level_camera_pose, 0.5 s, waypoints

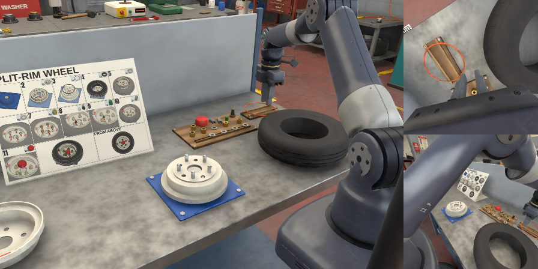R 244 481 1146, 0 100 -1, 40 -1 -92, 21. Base. Camera 573, 1 48 88, 100 -2 0
R561620537500600499540499408021 B500500500

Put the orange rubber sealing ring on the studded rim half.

R565627543500600500529500404024
